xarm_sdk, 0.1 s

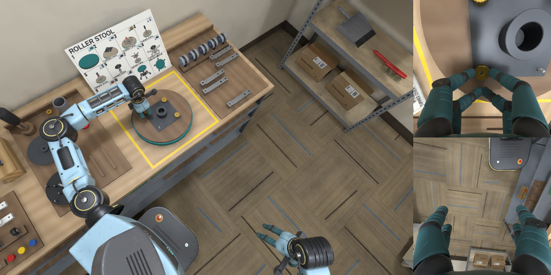R 376 -303 1048, 0 0 -100, 0 100 0, 112, tips 19 -66 131, 19 66 131, -19 66 131, -19 -66 131. L 453 462 847, 0 0 -100, -19 -98 0, 19, tips 19 17 130, 19 -18 131, -19 -5 128, -19 5 128. Base. Camera 220 -29 1861, 32 17 -93, 66 -75 9
right.set_servo_cartesian([376.2, -303.0, 1048.4, 180.0, -0.1, -180.0])
right.set_gripper_position(850)
right.move_thumb(18.6, -65.8, 131.2)
right.move_index(18.6, 65.7, 131.2)
right.move_middle(-18.6, 65.7, 131.2)
right.move_ring(-18.6, -65.7, 131.2)
left.set_servo_cartesian([453.0, 462.2, 846.8, -179.9, 0.2, -10.7])
left.set_gripper_position(143)
left.move_thumb(19.0, 17.0, 130.1)
left.move_index(18.6, -17.9, 131.0)
left.move_middle(-18.6, -4.9, 128.0)
left.move_ring(-18.6, 5.1, 128.2)
base.move(0.0, 0.0, 0.0)

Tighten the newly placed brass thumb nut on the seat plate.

right.set_servo_cartesian([376.3, -303.0, 1048.3, 180.0, -0.1, -180.0])
left.set_servo_cartesian([454.3, 465.9, 846.5, -180.4, -0.1, -23.1])
left.set_gripper_position(29)
left.move_thumb(18.8, -2.9, 121.1)
left.move_index(18.6, 15.5, 113.0)
left.move_middle(-18.6, 18.7, 113.1)
left.move_ring(-18.6, -18.8, 112.3)
base.move(-0.1, 0.1, 0.0)
